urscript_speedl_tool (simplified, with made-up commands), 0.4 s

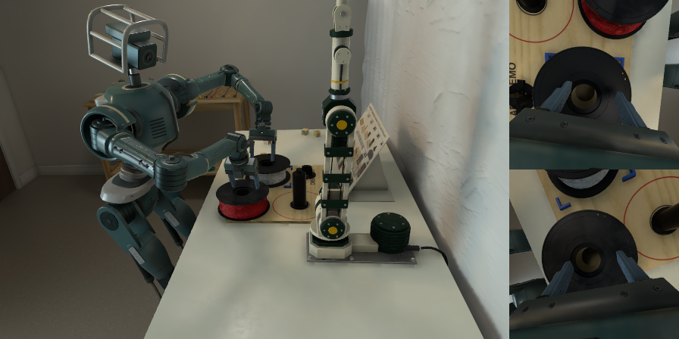R -76 672 1268, 9 94 32, 96 0 -26, 80. L -10 674 1503, -9 94 -33, -96 1 28, 79. Base. Camera 786, -3 44 90, 100 6 0

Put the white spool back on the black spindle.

right: speedl(in_tool([0.241, -0.017, 0.085, -0.13, 0.01, 0.37]), a=5)
right: rq_move(70)
left: speedl(in_tool([-0.233, -0.071, -0.085, -0.14, 0.01, 0.35]), a=5)
left: rq_move(71)
set_base([0.000, 0.000, 0.000])
